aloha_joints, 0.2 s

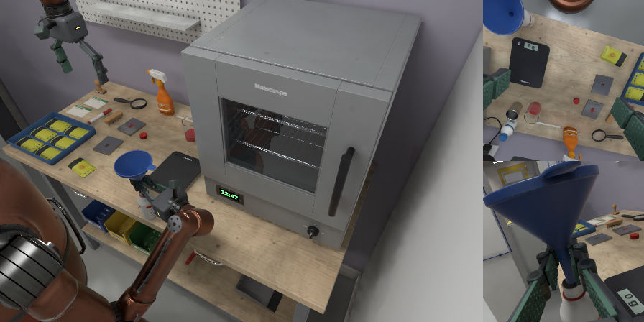R joints 5 3 21 130 98 -96 -46, 431 -112 176, 18 98 1, 98 -18 0, 16. L joints 131 50 -98 75 -49 98 -131, 507 63 464, 0 0 -100, 0 100 0, 138. Torso joints 455. Camera -12 -759 933, 62 36 -70, 48 -88 -3
[2.282, 0.874, -1.715, 1.305, -0.858, 1.714, -2.295, 1.00, 0.082, 0.050, 0.373, 2.270, 1.718, -1.671, -0.807, 0.12, 0.455]

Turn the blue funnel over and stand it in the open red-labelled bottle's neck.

[2.282, 0.874, -1.715, 1.305, -0.858, 1.714, -2.295, 1.00, 0.060, 0.047, 0.362, 2.244, 1.706, -1.676, -0.856, 0.00, 0.455]
